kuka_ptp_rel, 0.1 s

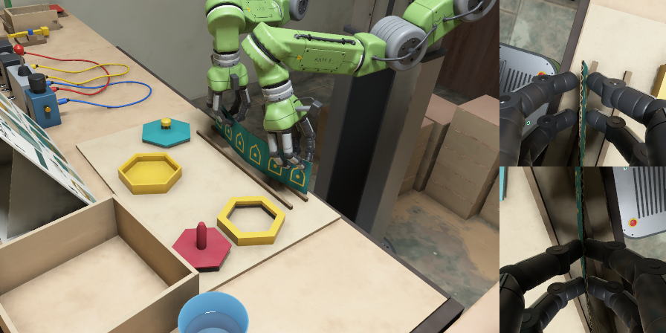R joints -21 -26 68 59 132 134 -14, 408 -59 91, -8 1 -100, -97 23 8, 0, tips 18 -5 145, 18 6 146, -18 8 145, -18 -3 145. L joints -18 -26 67 58 99 152 -36, 393 170 93, -17 34 -92, 96 27 -8, 7, tips 19 10 147, 18 -12 146, -18 -13 146, -18 11 147. Torso joints 761. Base. Camera 986 700 634, -53 -61 -58, -78 62 7

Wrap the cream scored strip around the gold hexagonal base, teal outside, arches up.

R: PTP_REL {A1 0.01, A2 0.08, A3 -0.21, A4 0.05, A5 0.10, A6 -0.15, A7 0.09}
L: PTP_REL {A1 0.00, A2 0.12, A3 -0.31, A4 0.03, A5 0.09, A6 -0.20, A7 0.11}
L: GRIP(0.0)
L: SET_thumb({thumb_x 0.0, thumb_y -1.6, thumb_z 0.0})
L: SET_index({index_x 0.0, index_y 1.1, index_z 0.0})
L: SET_middle({middle_x 0.0, middle_y 1.1, middle_z 0.0})
L: SET_ring({ring_x 0.0, ring_y -1.4, ring_z 0.0})
SET_torso({t1 0.9})
